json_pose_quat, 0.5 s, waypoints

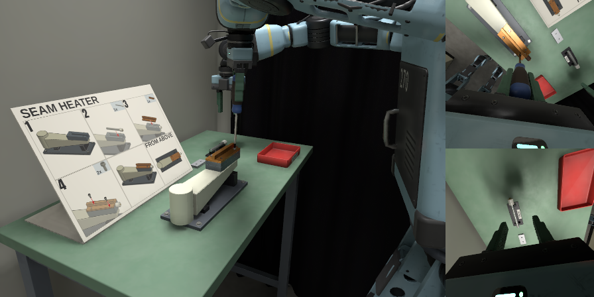R 578 -338 1009, -1 0 -100, -99 10 1, 52. L 460 -87 1107, 1 0 -100, 47 -88 0, 29. Base. Camera 206 681 1239, 34 -88 -33, -93 -36 1
{"right": {"position": [0.578, -0.338, 1.009], "rotation": [0.002, 0.669, -0.743, -0.003], "gripper": 0.052}, "left": {"position": [0.460, -0.087, 1.107], "rotation": [0.001, 0.970, 0.242, 0.006], "gripper": 0.029}, "base": [0.000, 0.000, 0.000]}

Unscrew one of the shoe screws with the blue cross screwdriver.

{"right": {"position": [0.578, -0.337, 1.010], "rotation": [-0.001, 0.671, -0.741, -0.007]}, "left": {"position": [0.462, -0.087, 1.111], "rotation": [0.003, 0.829, 0.560, 0.005], "gripper": 0.000}}
